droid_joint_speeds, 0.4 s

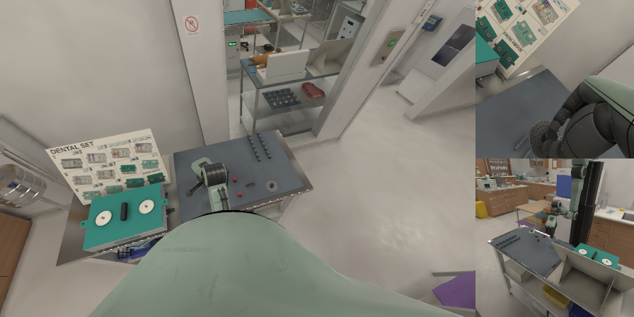R joints -7 -4 130 11 -89 -15, 498 106 982, 3 1 -100, 90 42 3, 6, tips 19 39 148, 21 73 150, 8 54 77, -13 52 69. Torso joints 730. Base. Camera 102 -8 1699, 57 -6 -82, -11 -99 0

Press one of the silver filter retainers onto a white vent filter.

[-0.76, 0.02, -0.02, -0.47, 0.07, 0.61, 1.00, 0.004, 0.000, 0.000, 0.000, 0.000, 0.000, 0.000, 0.000, 0.000, 0.000, 0.000, -0.002, 0.000, 0.000, 0.000, 0.000]
